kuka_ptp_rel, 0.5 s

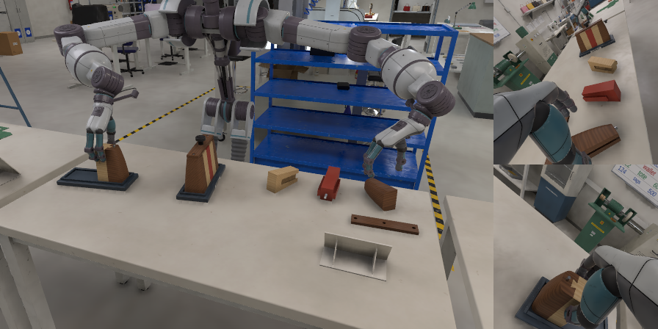R joints 97 41 -97 102 47 -60 65, 760 -98 118, 1 -2 -100, 99 17 0, 47, tips 21 23 153, 30 90 155, 6 91 155. L joints 75 81 -73 53 132 -75 -92, 548 814 123, 0 0 -100, -60 80 0, 91, tips 21 -2 153, 30 -113 154, 6 -114 154. Torso joints 529. Base. Camera 1639 748 627, -84 -31 -44, -35 94 1

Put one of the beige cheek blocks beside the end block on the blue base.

R: PTP_REL {A1 1.12, A2 0.59, A3 0.79, A4 0.77, A5 1.45, A6 -0.96, A7 -0.90}
R: GRIP(51.2)
R: SET_thumb({thumb_x -3.2, thumb_y -32.7, thumb_z 6.2})
R: SET_index({index_x 0.1, index_y 22.6, index_z 5.2})
R: SET_middle({middle_x -0.1, middle_y 13.3, middle_z 3.2})
L: PTP_REL {A1 -3.10, A2 -4.14, A3 -3.71, A4 -6.06, A5 5.19, A6 3.41, A7 -5.49}
L: GRIP(55.4)
L: SET_thumb({thumb_x 0.1, thumb_y -17.3, thumb_z 0.0})
L: SET_index({index_x -0.1, index_y 17.0, index_z 0.0})
L: SET_middle({middle_x 0.0, middle_y 17.3, middle_z 0.0})
